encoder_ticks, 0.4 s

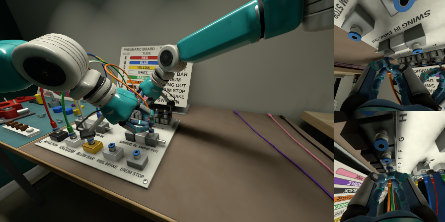R joints 90 14 -96 56 109 -30 -56, 587 105 84, 29 58 -76, -39 80 46, 4, tips 0 -4 121, 6 0 123, 0 13 121, -13 0 121. L joints 54 46 -63 120 49 -59 -14, 440 59 80, 39 -51 -77, 24 86 -45, 1, tips 0 0 119, 8 0 123, 0 -15 122, -11 0 121. Torso joints 485. Base. Head 0 25. Camera 168 0 249, 91 0 -42, 0 -100 0
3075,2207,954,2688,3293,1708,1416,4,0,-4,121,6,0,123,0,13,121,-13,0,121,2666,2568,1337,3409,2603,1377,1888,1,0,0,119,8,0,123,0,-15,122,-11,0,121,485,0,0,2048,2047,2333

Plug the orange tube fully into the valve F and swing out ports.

3066,2210,948,2694,3285,1716,1420,0,0,8,113,-15,0,108,0,-5,110,5,0,110,2658,2560,1330,3404,2589,1381,1889,0,0,-9,114,-15,0,108,0,4,111,5,0,111,485,0,0,2048,2047,2333
